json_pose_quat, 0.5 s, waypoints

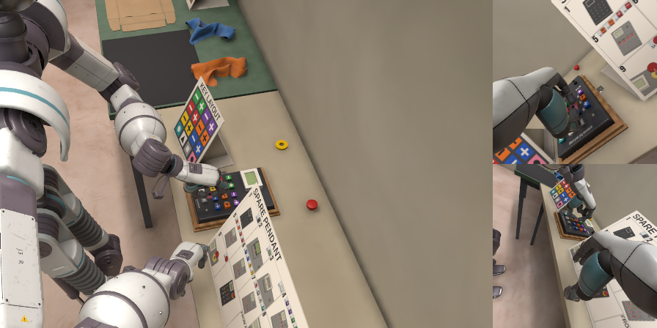R 310 -293 877, 4 5 -100, 58 81 6, 70, tips 21 13 153, 30 103 155, 6 104 155. L 421 -25 863, 19 13 -97, -98 12 -18, 3, tips 23 -41 133, 27 -73 135, 8 -56 78. Base. Camera 275 -1005 2094, 17 65 -74, 97 -24 1
{"right": {"position": [0.310, -0.293, 0.877], "rotation": [0.010, 0.304, 0.952, 0.030], "gripper": 0.070, "thumb": [0.021, 0.013, 0.153], "index": [0.030, 0.103, 0.155], "middle": [0.006, 0.104, 0.155]}, "left": {"position": [0.421, -0.025, 0.863], "rotation": [0.115, -0.665, 0.738, -0.017], "gripper": 0.003, "thumb": [0.023, -0.041, 0.133], "index": [0.027, -0.073, 0.135], "middle": [0.008, -0.056, 0.078]}, "base": [0.000, 0.000, 0.000]}

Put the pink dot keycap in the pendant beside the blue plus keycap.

{"left": {"position": [0.405, -0.021, 0.841], "rotation": [0.126, -0.702, 0.701, -0.006], "gripper": 0.000, "thumb": [0.025, -0.050, 0.129], "index": [0.028, -0.064, 0.131]}}
